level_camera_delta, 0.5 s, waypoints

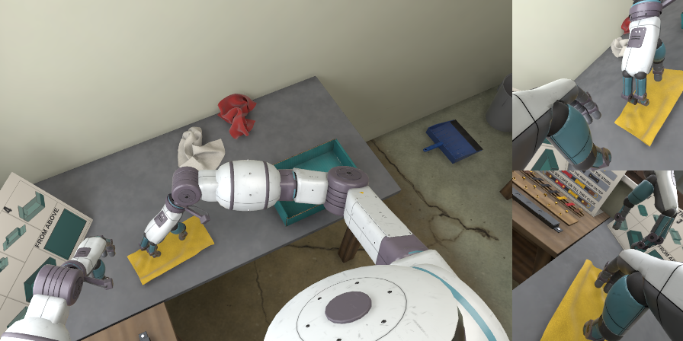R -314 1212 476, -1 100 0, -85 -1 -53, 67, tips 21 15 154, 30 102 155, 5 102 154. L -463 1132 380, 0 100 0, 11 0 -99, 59, tips 21 -18 153, 30 -97 155, 6 -98 155. Base. Camera 2007, -3 85 52, 100 4 0

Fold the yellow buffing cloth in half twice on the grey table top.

R493529498501498499501t500499500i500501500m500501500 L500500500500500500501t500500500i500500500m500500500 B500500500
